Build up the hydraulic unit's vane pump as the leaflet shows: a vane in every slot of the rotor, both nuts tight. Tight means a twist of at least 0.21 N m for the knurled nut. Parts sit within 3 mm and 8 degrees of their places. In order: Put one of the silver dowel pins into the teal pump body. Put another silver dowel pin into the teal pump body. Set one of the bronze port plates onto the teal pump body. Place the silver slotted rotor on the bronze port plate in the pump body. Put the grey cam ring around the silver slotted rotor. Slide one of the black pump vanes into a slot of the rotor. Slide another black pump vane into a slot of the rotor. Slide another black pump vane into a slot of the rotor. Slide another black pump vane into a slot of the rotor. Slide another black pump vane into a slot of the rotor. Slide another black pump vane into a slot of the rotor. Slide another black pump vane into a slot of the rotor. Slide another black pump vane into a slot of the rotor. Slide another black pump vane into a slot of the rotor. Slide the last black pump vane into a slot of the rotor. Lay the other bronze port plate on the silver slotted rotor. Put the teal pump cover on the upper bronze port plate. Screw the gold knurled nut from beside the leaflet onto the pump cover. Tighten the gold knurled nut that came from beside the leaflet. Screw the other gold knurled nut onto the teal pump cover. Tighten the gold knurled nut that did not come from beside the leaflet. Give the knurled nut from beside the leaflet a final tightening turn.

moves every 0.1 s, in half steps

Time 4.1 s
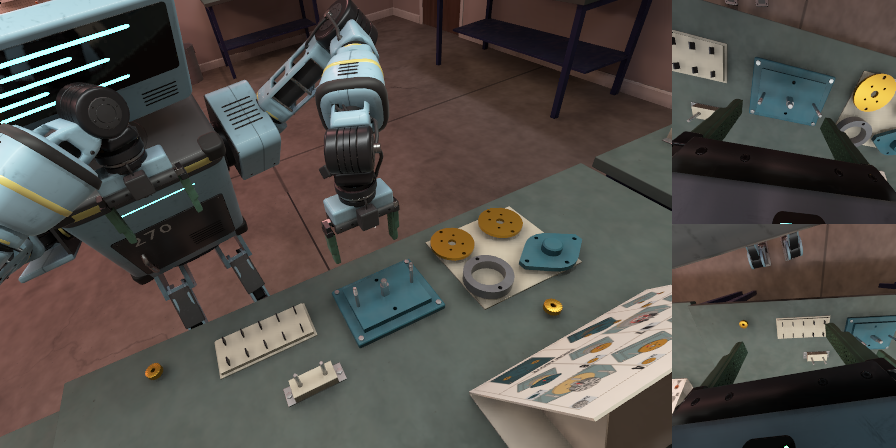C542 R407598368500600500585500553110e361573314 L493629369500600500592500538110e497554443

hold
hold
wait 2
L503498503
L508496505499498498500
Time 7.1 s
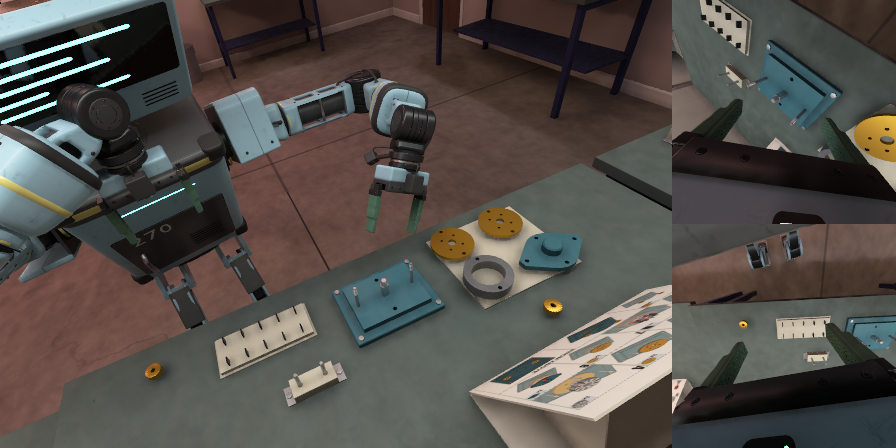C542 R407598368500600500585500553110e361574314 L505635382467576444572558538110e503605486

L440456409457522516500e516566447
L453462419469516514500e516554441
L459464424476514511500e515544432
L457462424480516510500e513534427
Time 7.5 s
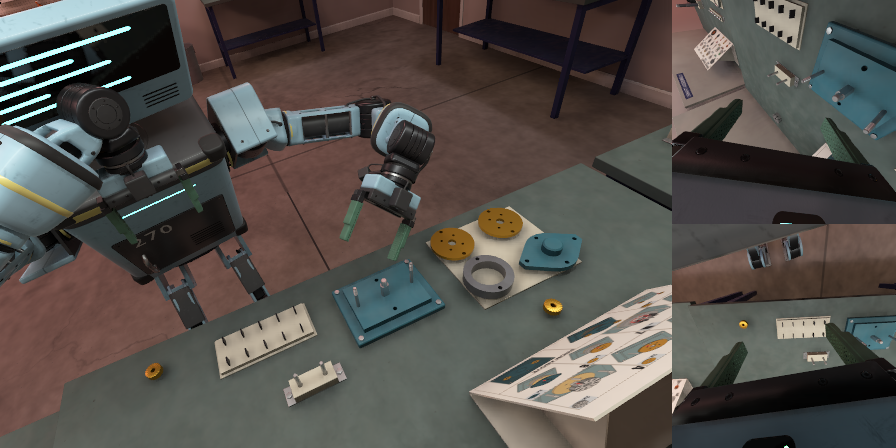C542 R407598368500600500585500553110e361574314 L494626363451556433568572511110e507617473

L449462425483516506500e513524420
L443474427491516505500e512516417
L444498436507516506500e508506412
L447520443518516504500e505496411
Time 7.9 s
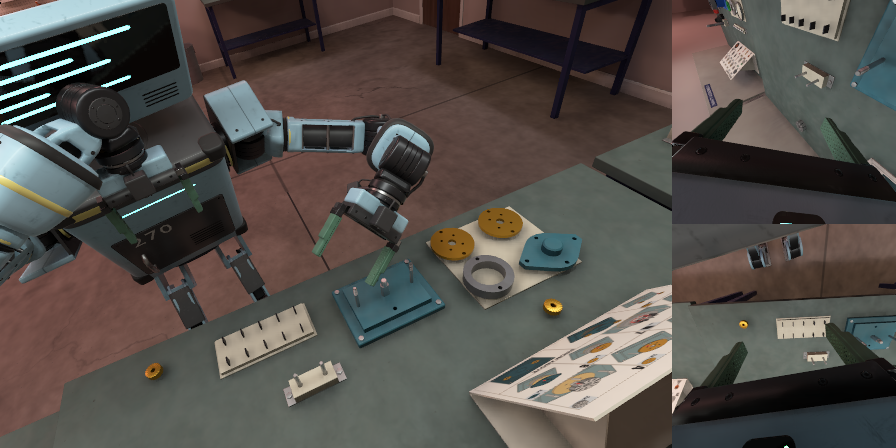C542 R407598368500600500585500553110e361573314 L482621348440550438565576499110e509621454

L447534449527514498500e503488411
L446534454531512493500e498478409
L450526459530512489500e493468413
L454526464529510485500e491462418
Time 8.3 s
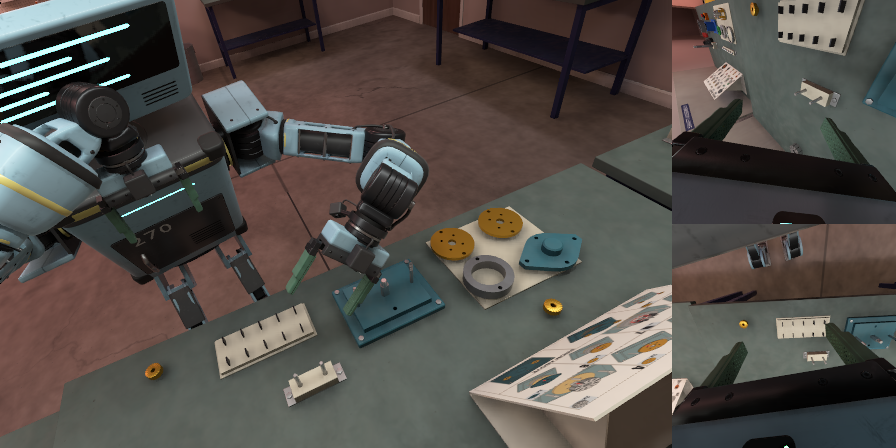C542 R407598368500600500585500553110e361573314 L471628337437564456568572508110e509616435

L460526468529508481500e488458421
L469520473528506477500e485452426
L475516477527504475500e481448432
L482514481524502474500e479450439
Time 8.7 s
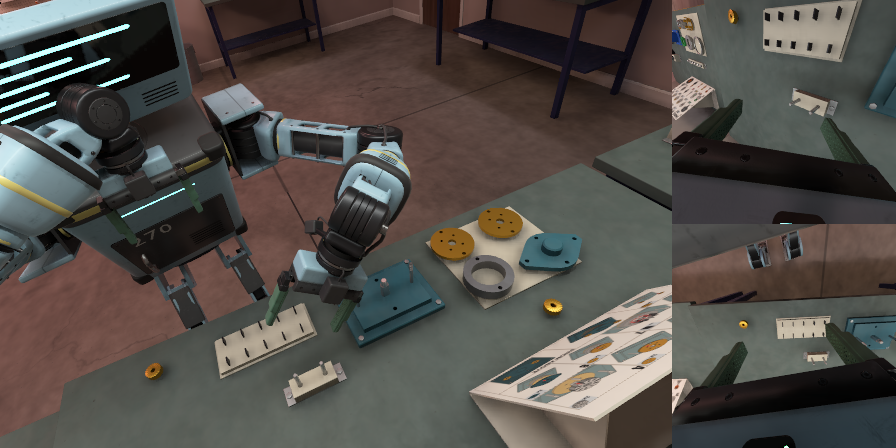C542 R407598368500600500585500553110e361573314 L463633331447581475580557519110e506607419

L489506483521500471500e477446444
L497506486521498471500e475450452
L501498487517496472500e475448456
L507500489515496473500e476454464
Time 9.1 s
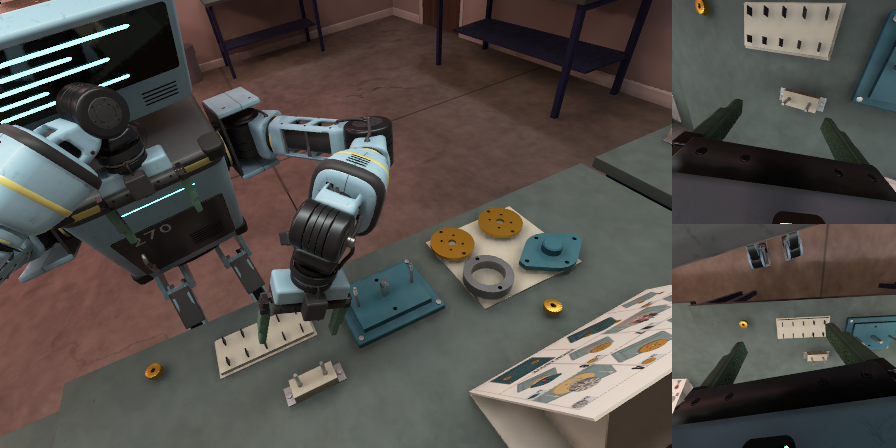C542 R407598368500600500585500553110e361574314 L462634328466593488589536527110e500595408

L510494492513496472500e475456469
L512488493511494472500e476454475
L513490495510494475500e477460479
Re497498499 L513492495508494480500e480466482
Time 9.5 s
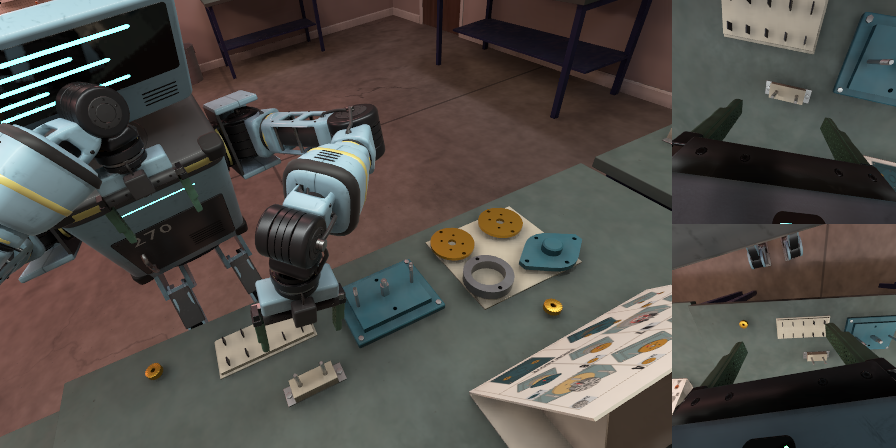C542 R407598368500600500585500553110e361573314 L464632326484599495593517533110e495586402

L513492495506494483500e482472485
L512490498505496485500e485478489
L509488496504496488500e486480490
L506494498503496490500
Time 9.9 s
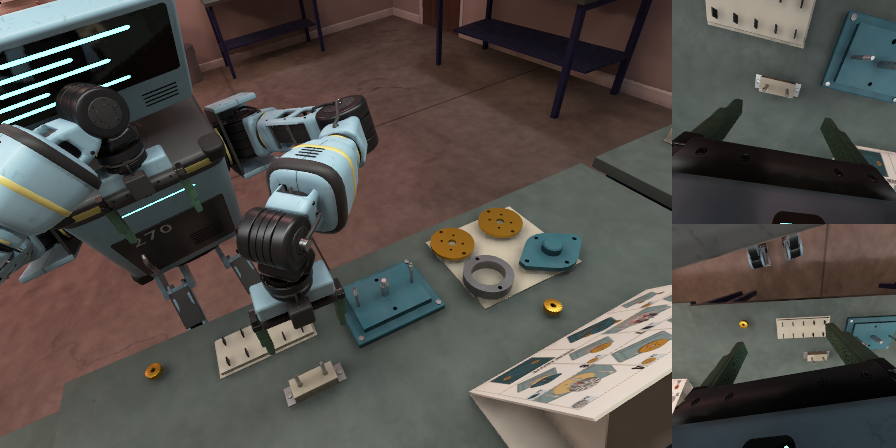C542 R407598368500600500585500553110e361573314 L467630325497600499593503537110e492581399

L504498499
L502496499499500498500
hold
hold
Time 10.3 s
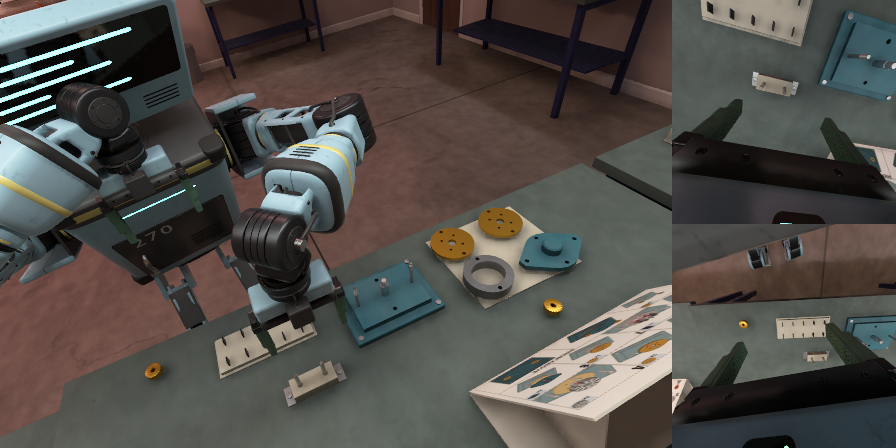C542 R407598368500600500585500553110e361573314 L467630325500600500593500538110e491580399

hold
L500504500500500500497
L500508500500500500484
L500516500
L500524500500500500481
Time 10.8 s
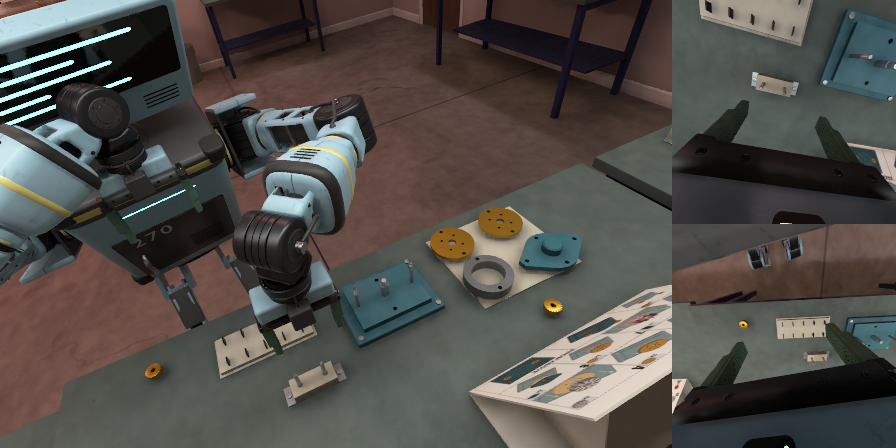C542 R407598368500600500585500553110e361573314 L467631325500600500593500538094e491581399

L502534499
L502540499500500500475
L502544499
L499544498500500500475e501512497
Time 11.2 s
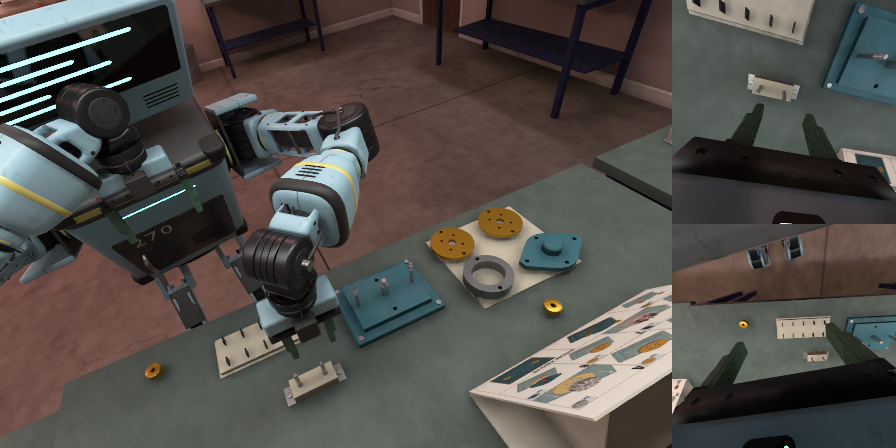C542 R407598368500600500585500553110e361574314 L468640325500600500593500538055e492585398

L499544498e503514497
L499542498500500500486
L502544499
L502542499
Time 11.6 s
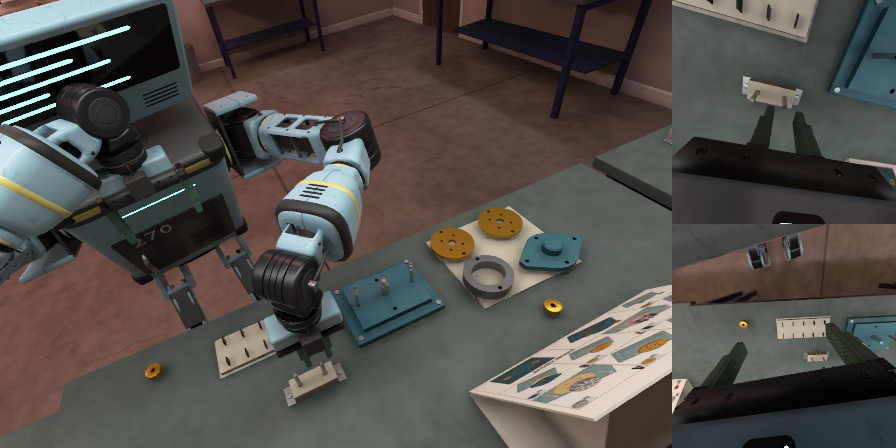C542 R407598368500600500585500553110e361573314 L468649325500600500593500538027e493589398

L500542500
L500542500
L500538500
L500530500500500500503
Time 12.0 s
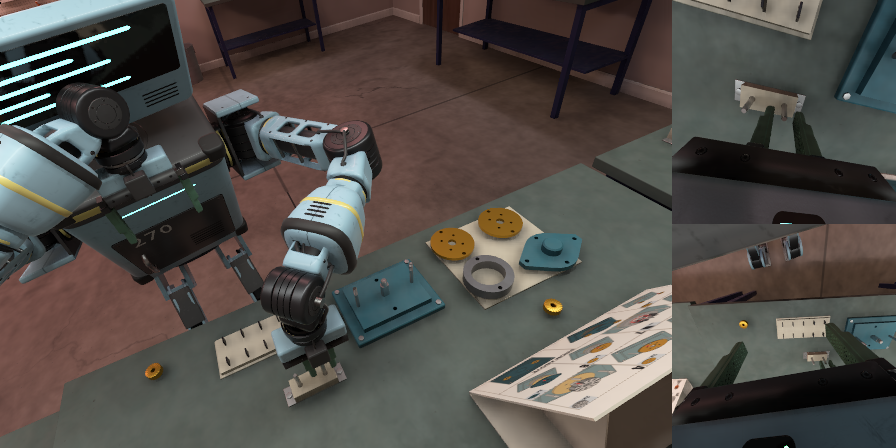C542 R407598368500600500585500553110e361573314 L468658325500600500592500538027e493594397

L498518501
L500510500500500500497
L500504500
hold
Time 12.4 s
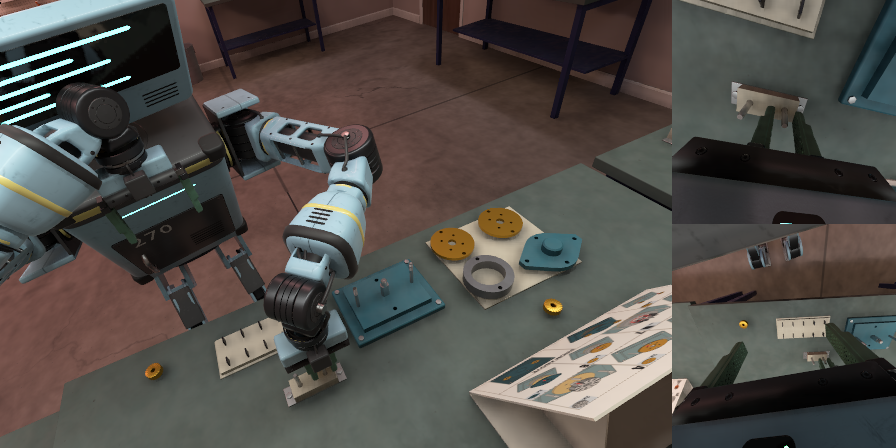C542 R407598368500600500585500553110e361573314 L468661325500600500592500538026e493596397

hold
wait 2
L500500500500500500474
hold
hold
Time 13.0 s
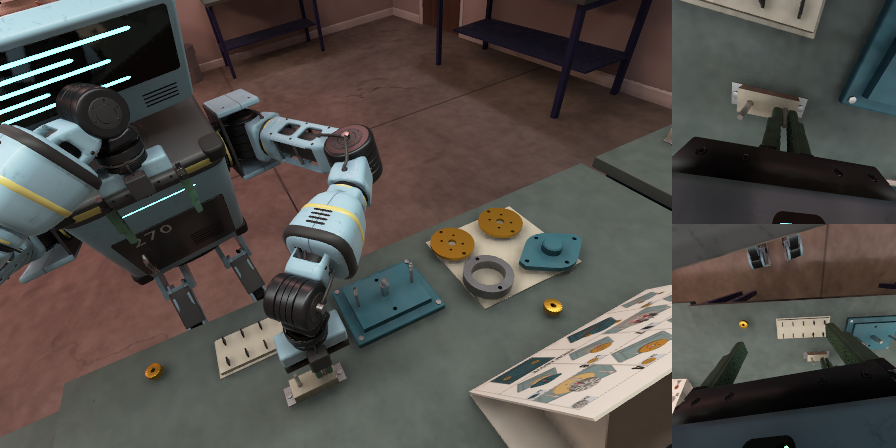C542 R407598368500600500585500553110e361573314 L468661325500600500592500538008e493596397

hold
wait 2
L500498500
L500494500
L500484500e499484503
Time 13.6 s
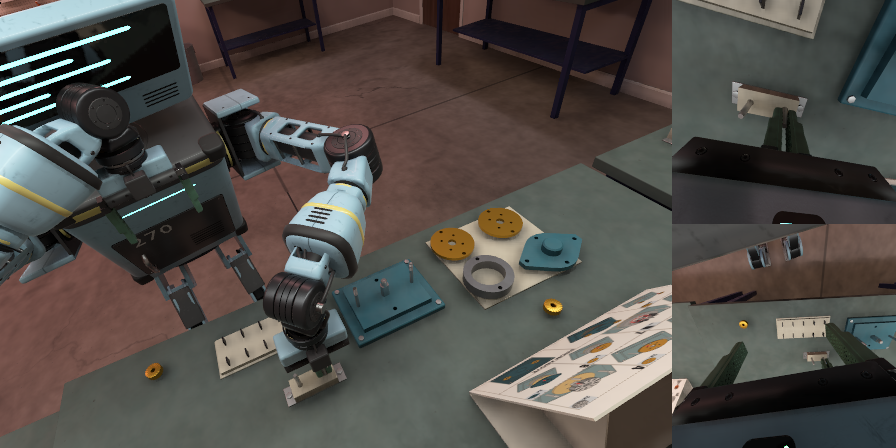C542 R407598368500600500585500553110e361573314 L468660325500600500592500538007e493595397

L500474500
L500466500
L499466503
L503460503
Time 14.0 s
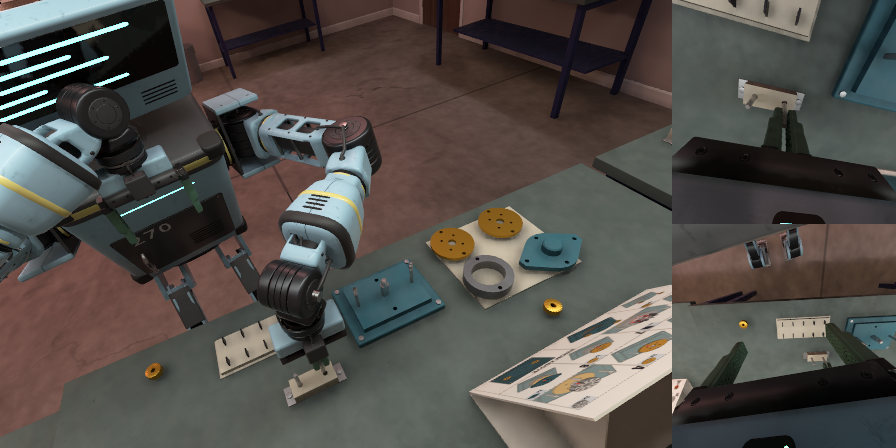C542 R407598368500600500585500553110e361573314 L468654325500600500593500538007e493591398

L512464508
L525472521
L540482534
L554490546e534492551
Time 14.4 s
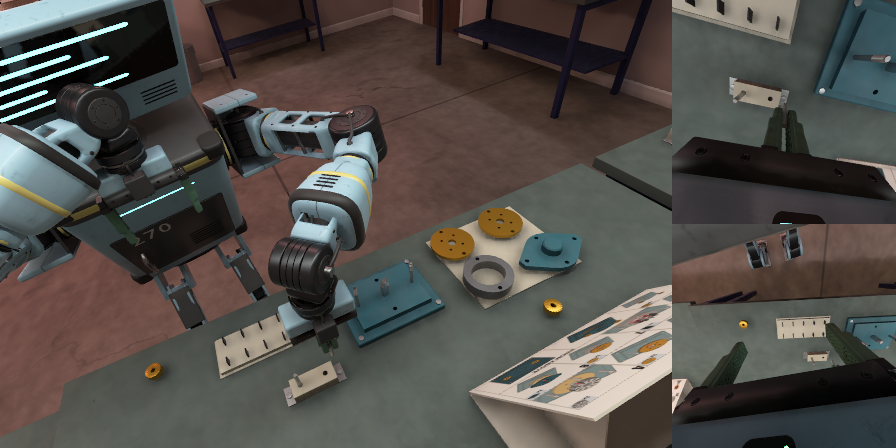C542 R407598368500600500585500553110e361573314 L473647329500600500592500538007e496589403

L562496552e535494559
L565498555e534498562
L567496554
L568500556
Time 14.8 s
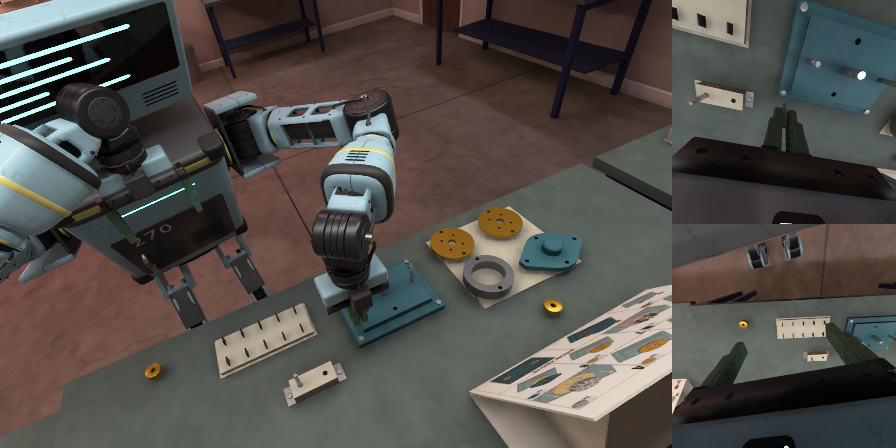C542 R407598368500600500585500553110e361573314 L489647342500600500593500538007e504588416

L566502556
L563502553
L556506547
L541512536e511502536
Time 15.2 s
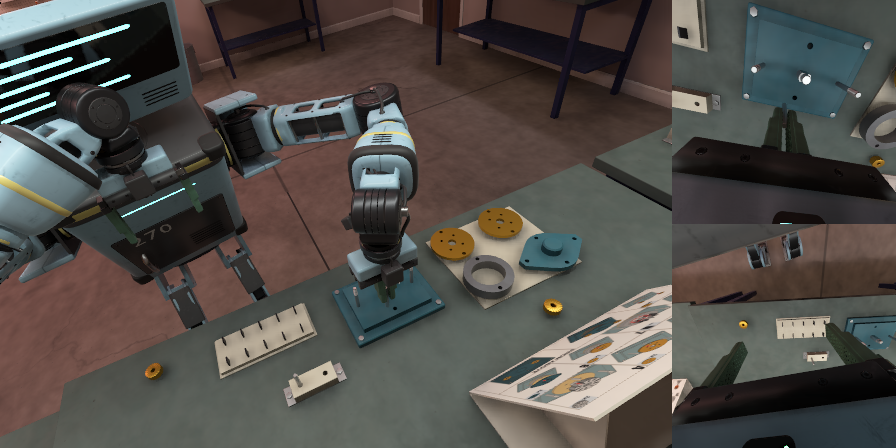C542 R407598368500600500585500553110e361573314 L502648353499600500592500538007e508590429

L525518523
L512520510
L506520504
L503514501
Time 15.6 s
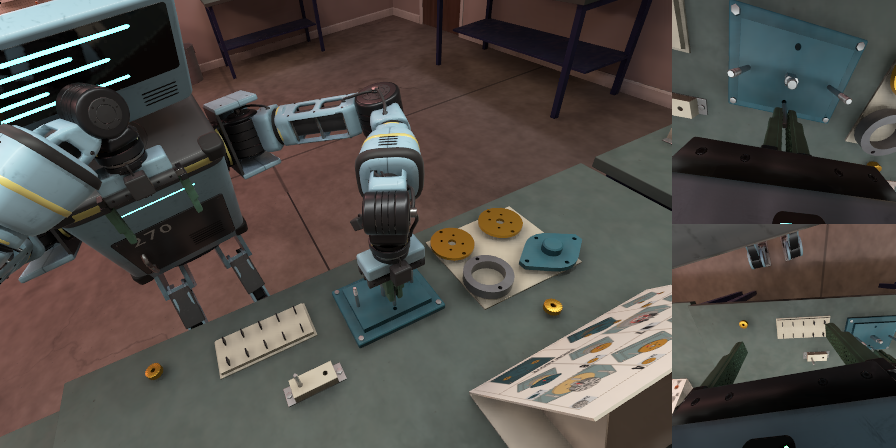C542 R407598368500600500585500553110e361573314 L504652356500600500592500538007e509592432

L500508500
hold
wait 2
L500502500
L499502498
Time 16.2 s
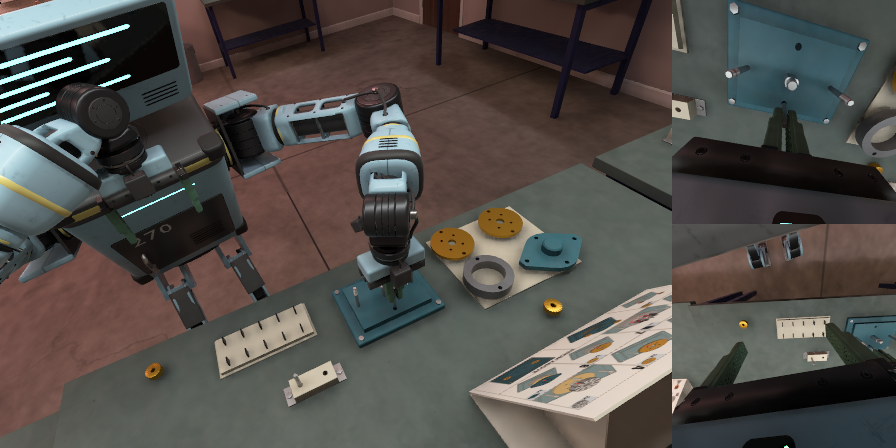C542 R407598368500600500585500553110e361573314 L504653356500600500592500538007e509592432

L499504498
L499506498
hold
L500504500
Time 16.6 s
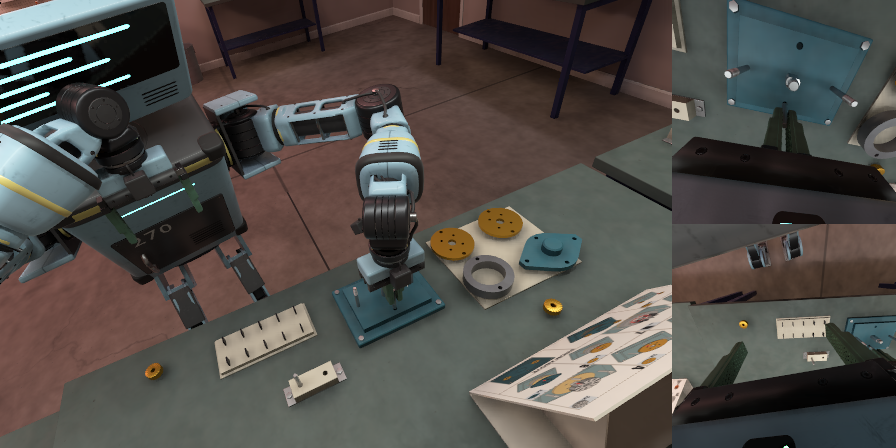C542 R407598368500600500585500553110e361573314 L504654355500600500592500538007e509593432

hold
hold
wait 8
L500502500
hold
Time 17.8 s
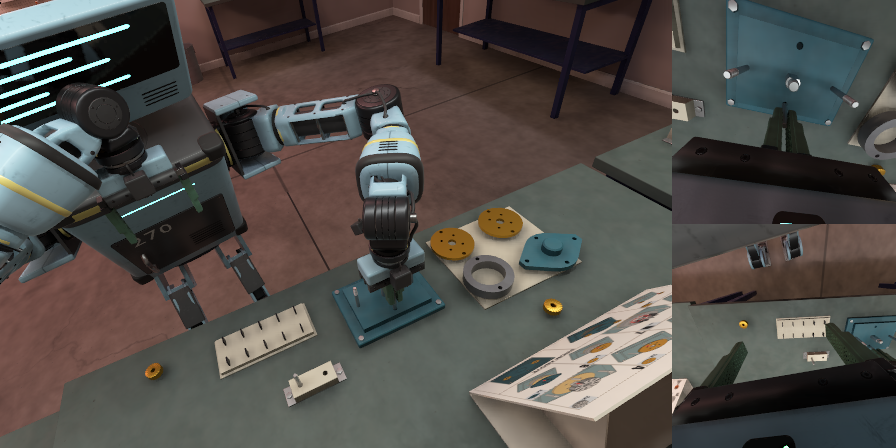C542 R407598368500600500585500553110e361573314 L504654355500600500592500538007e509593432

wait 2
L502500499
L502502499
hold
L500504500
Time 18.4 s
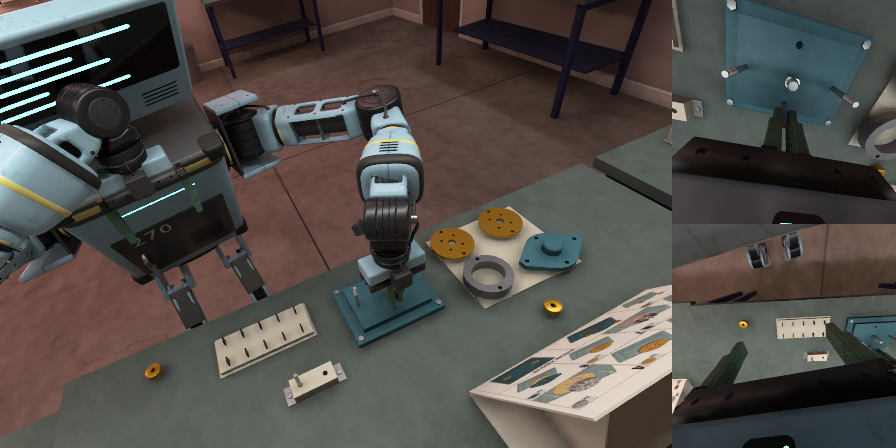C542 R407598368500600500585500553110e361573314 L504654355500600500592500538007e509593432

L500506500
L500508500
L500508500
L502508499
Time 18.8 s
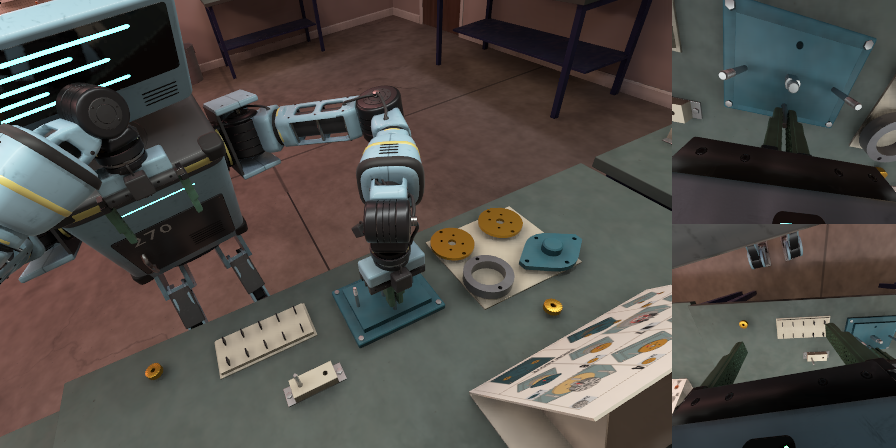C542 R407598368500600500585500553110e361573314 L504656355500600500593500538007e509594432

L500508500
L500506500
L500504500
hold
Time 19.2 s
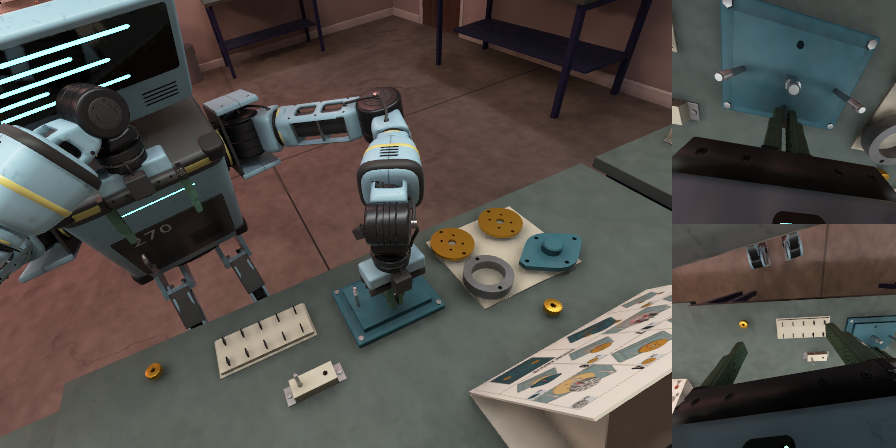C542 R407598368500600500585500553110e361573314 L504657355500600500593500538007e510594432

L500502500
hold
hold
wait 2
L500502500
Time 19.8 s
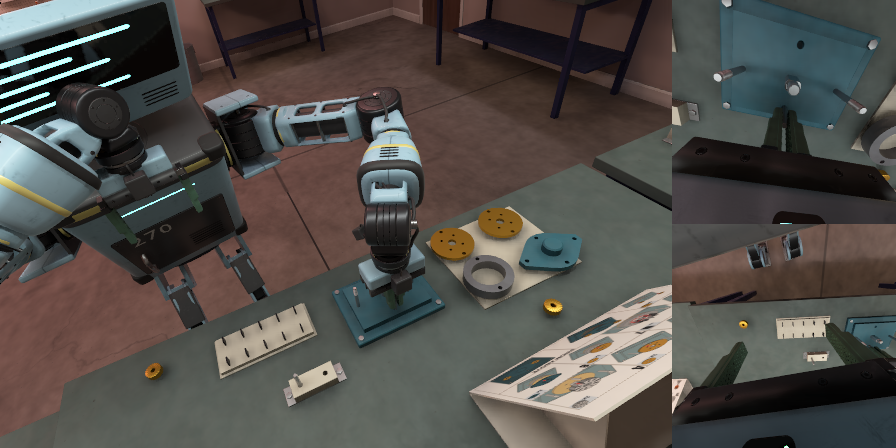C542 R407598368500600500585500553110e361573314 L504657355500600500592500538007e510594432

L500504500
L500506500
hold
L500506500
hold
hold
L500508500
L500510500
L500512500
L500514500
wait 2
L500512500
L500510500
L500506500
L500502500
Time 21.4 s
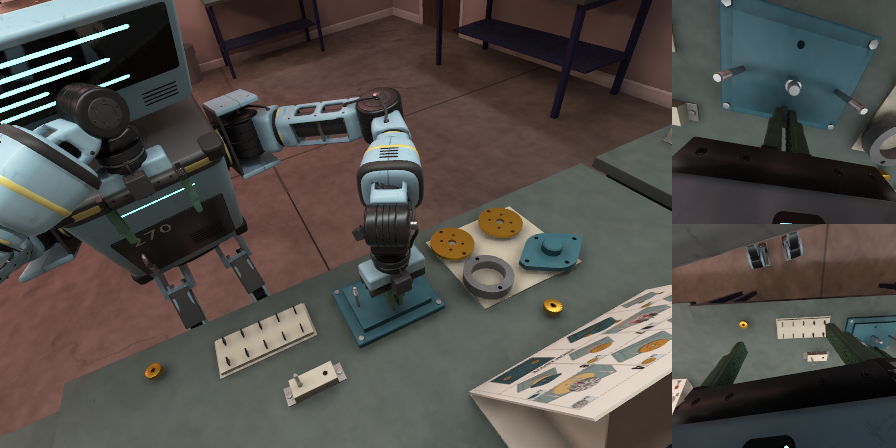C542 R407598368500600500585500553110e361573314 L504658355500600500592500538007e510595432

L500500500
hold
L500498500
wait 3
L500500500500500500504
hold
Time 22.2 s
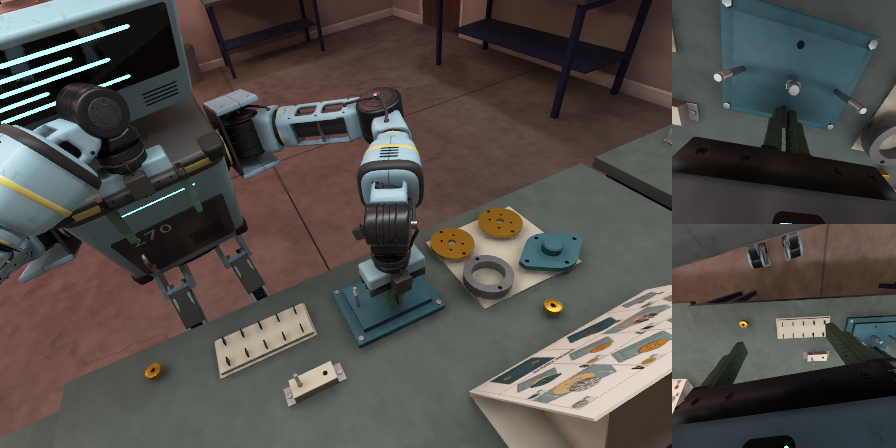C542 R407598368500600500585500553110e361573314 L504657355500600500592500538007e510595432

L500502500500500500514
L500502500500500500506
hold
hold
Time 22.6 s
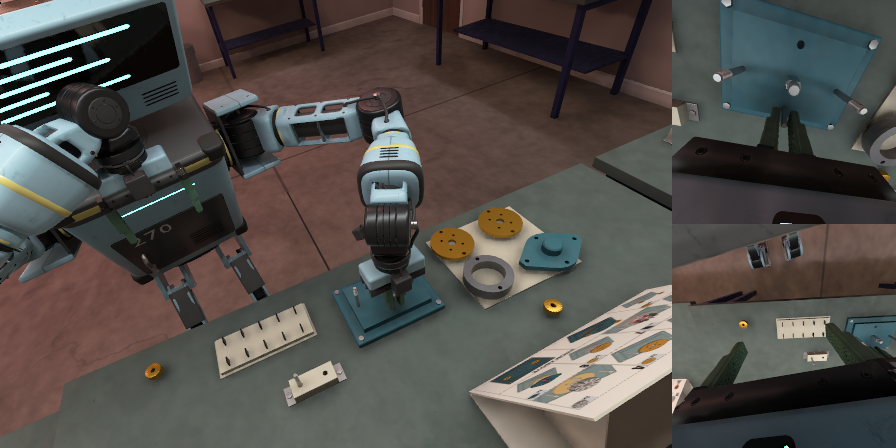C542 R407598368500600500585500553110e361573314 L504658355500600500592500538013e510595432

L500500500500500500511
hold
L500502500
hold
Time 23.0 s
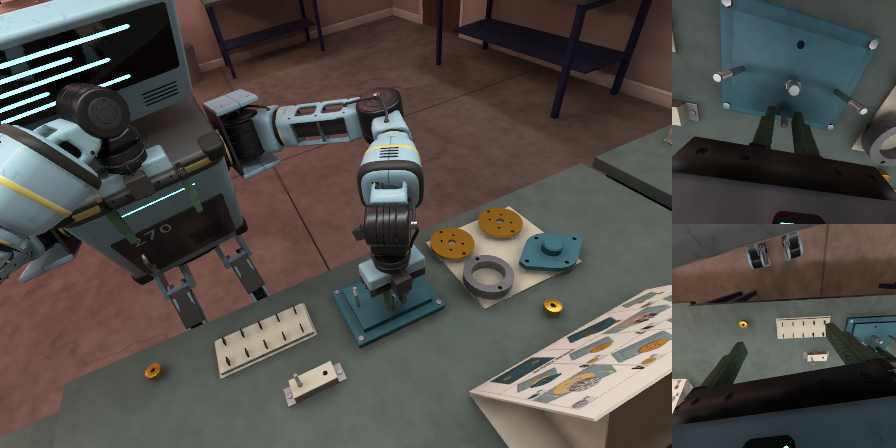C542 R407598368500600500585500553110e361573314 L504658355500600500592500538024e510595432

L500498500
L500494500
L500484500
L497470499500500500505
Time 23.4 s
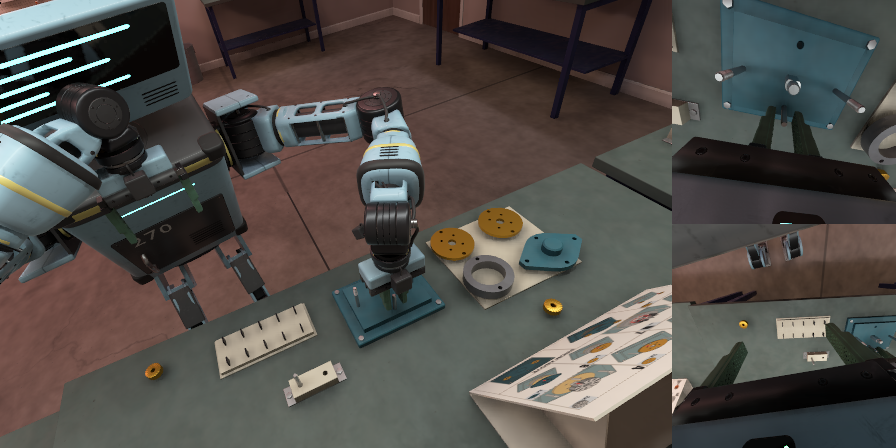C542 R407598368500600500585500553110e361573314 L504656355500600500592500538024e510594432

L494458496e497476499
L488454490
L474460482500500500497
L456474469
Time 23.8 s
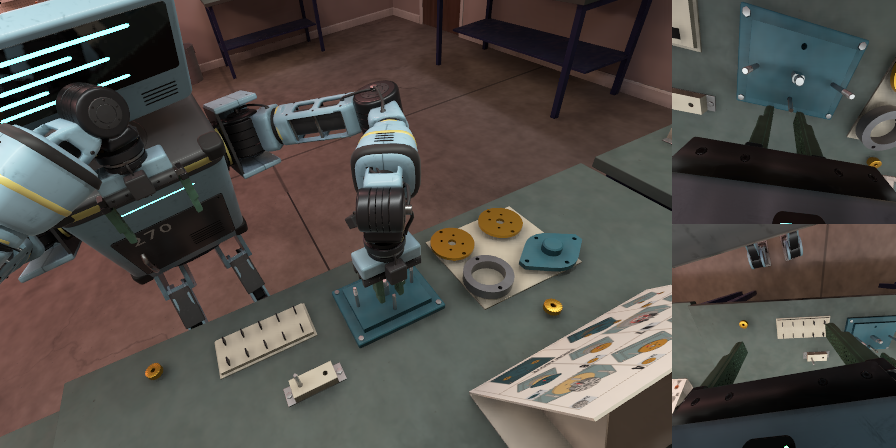C542 R407598368500600500585500553110e361573314 L501647353500600500592500538028e509590430

L443488457
L434496450
L427500446e476490436
L424502445e471488434
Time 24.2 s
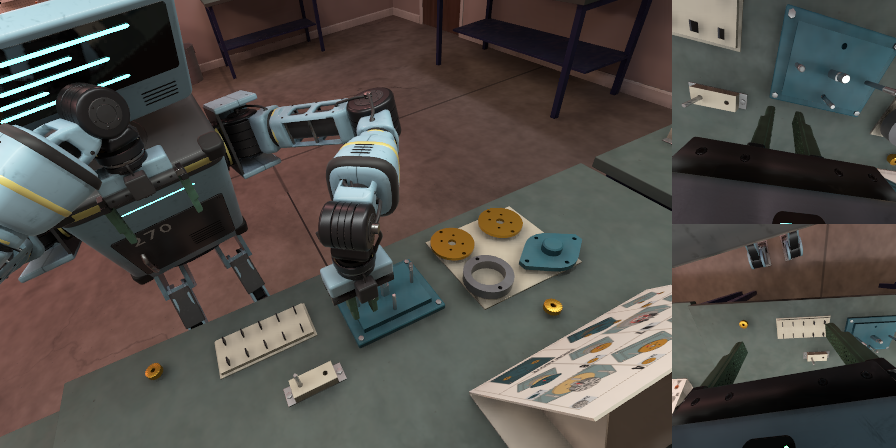C542 R407598368500600500585500553110e361573314 L489646344500600500593500538026e504588418

L426502444
L427504446
L424502445
L425502447e457496437
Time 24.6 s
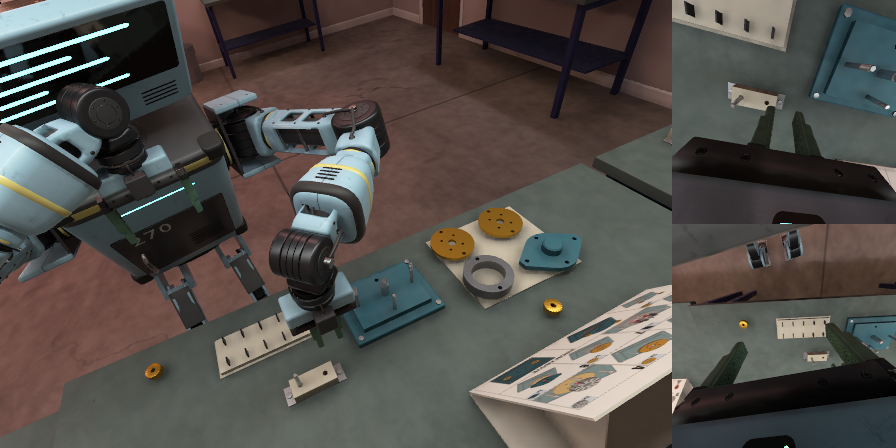C542 R407598368500600500585500553110e361573314 L471646331500600500592500538026e497588404

L431504451
L441508456
L455518466
L473530478
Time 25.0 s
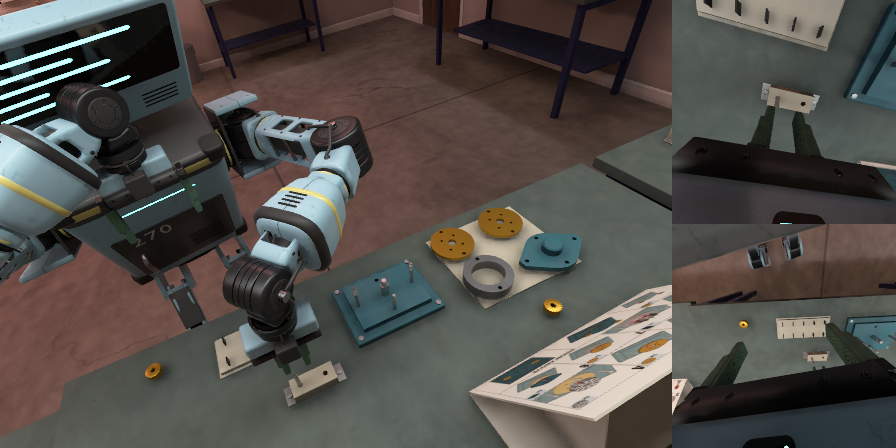C542 R407598368500600500585500553110e361573314 L458648322500600500592500538026e488589392

L488538490
L495542498
L500540500
L502536499e499510498
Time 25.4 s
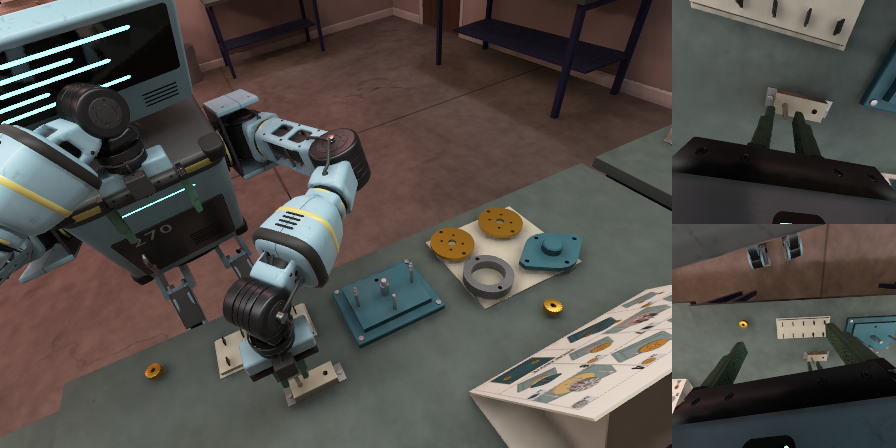C542 R407598368500600500585500553110e361573314 L456656320500600500593500538026e487594390

L502526499e499504498
L500514500e500504500
hold
L500500500
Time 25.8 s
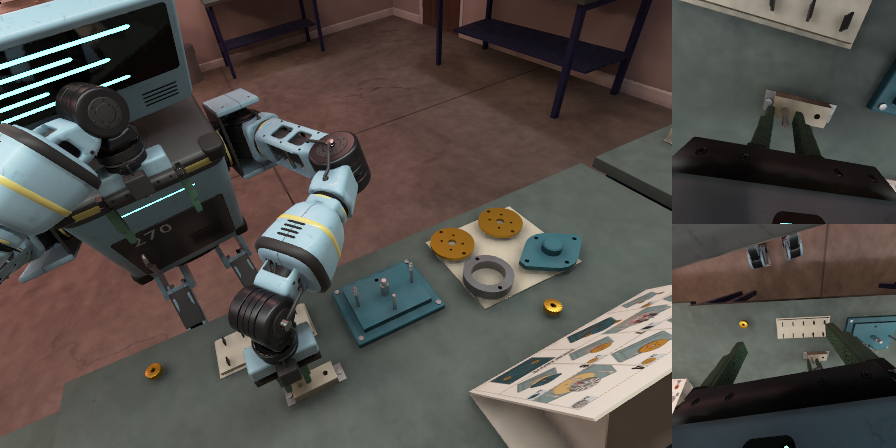C542 R407598368500600500585500553110e361573314 L456660320500600500593500538026e487594390

hold
hold
hold
L500500500500500500474
hold
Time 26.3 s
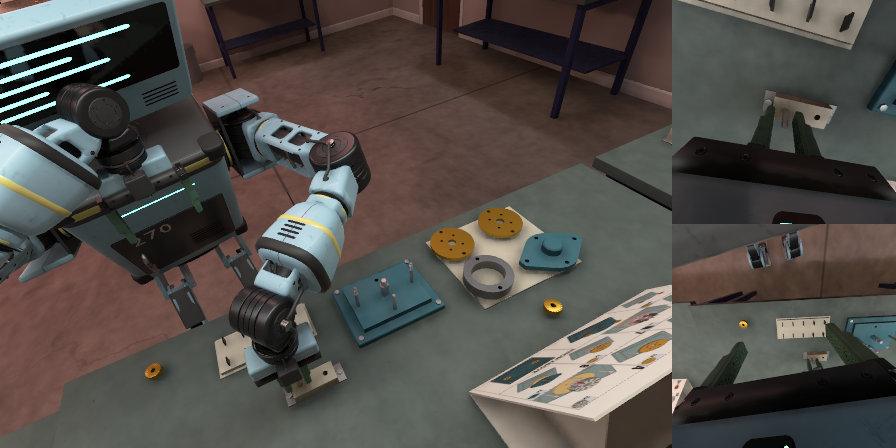C542 R407598368500600500585500553110e361573314 L456661320500600500593500538019e487594390

hold
hold
hold
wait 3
L500496500
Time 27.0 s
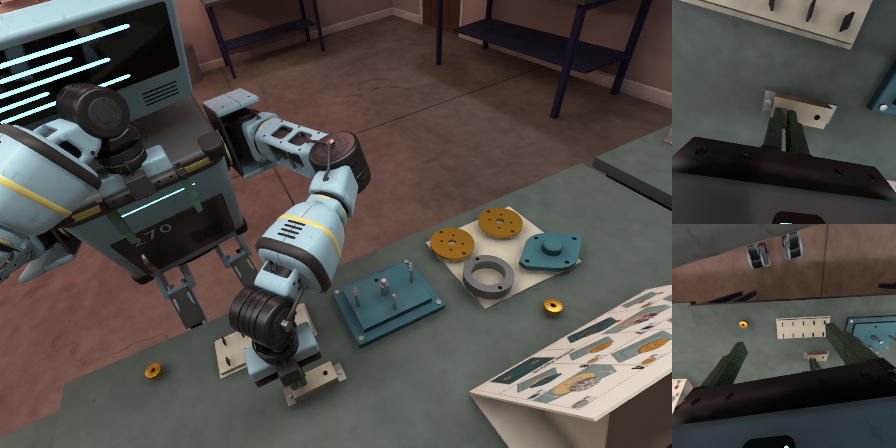C542 R407598368500600500585500553110e361573314 L456661320500600500592500538007e487595390

L500492500
L500484500
L501474502
L503466501
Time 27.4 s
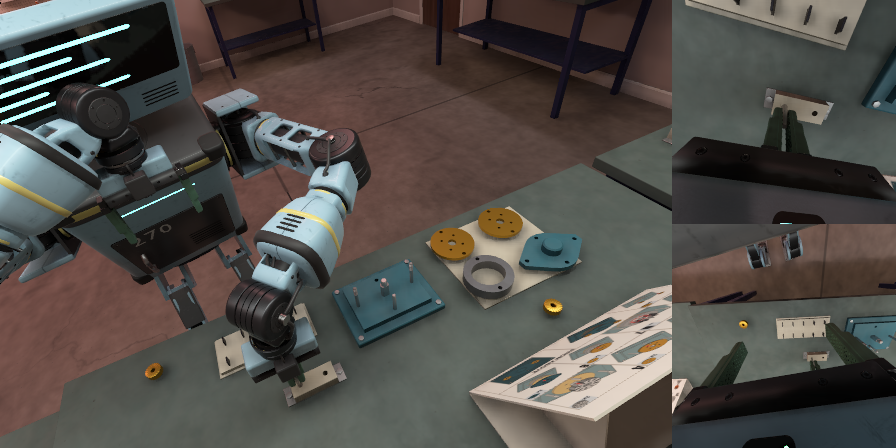C542 R407598368500600500585500553110e361573314 L456656320500600500593500538007e487593391

L503460501
L502460506
L503464514
L512474532
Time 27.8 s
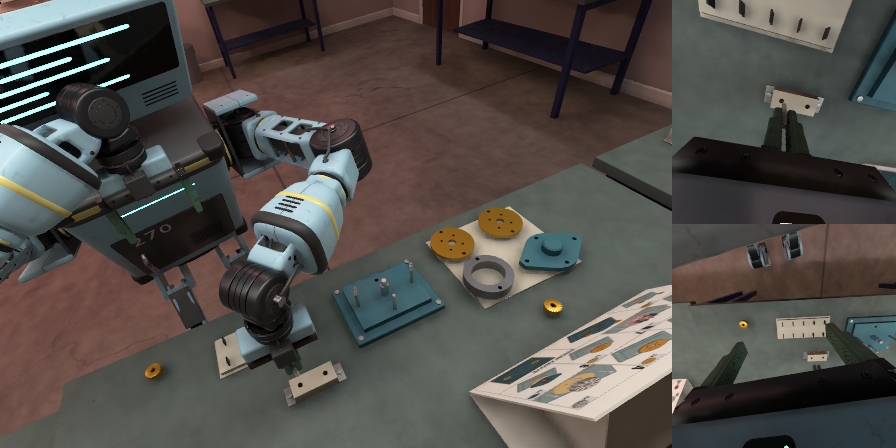C542 R407598368500600500585500553110e361573314 L457648323500600500593500538007e488589392

L519482551
L525490566e542484555
L528492575
L530496581
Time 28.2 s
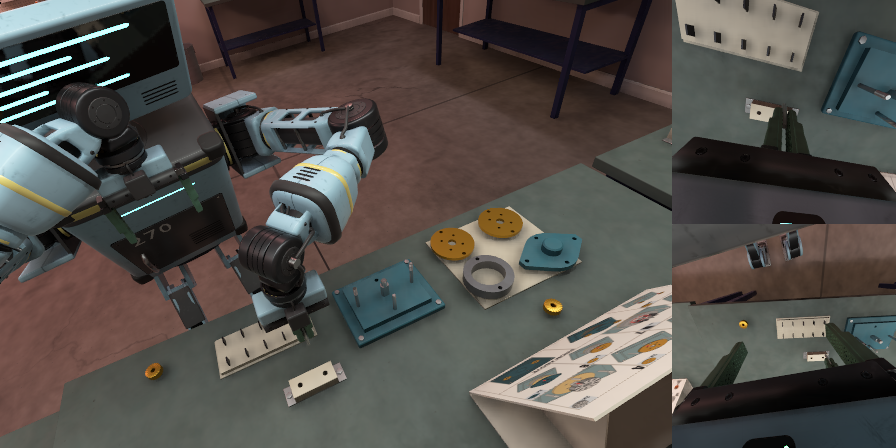C542 R407598368500600500585500553110e361573314 L463646337500600499593500538007e497586404

L531498582
L532498580
L535498577
L541500574e529502577
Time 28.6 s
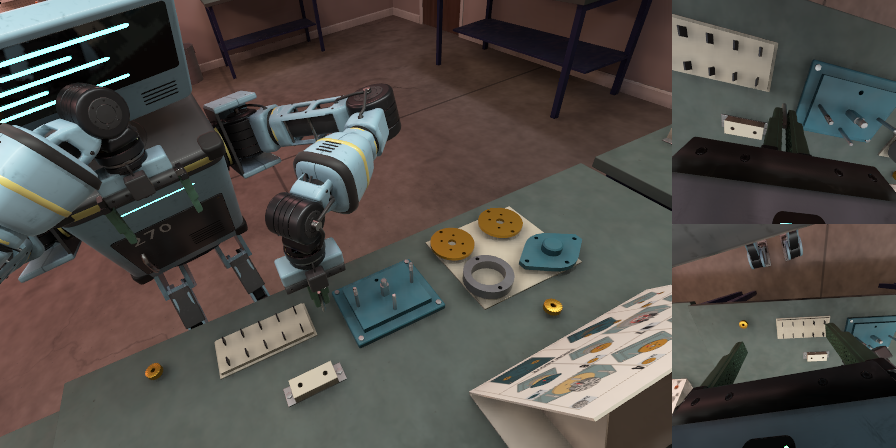C542 R407598368500600500585500553110e361573314 L470646355500600499593500538007e505587421

L549502567e522500577
L557506560
L562508556
L565502548
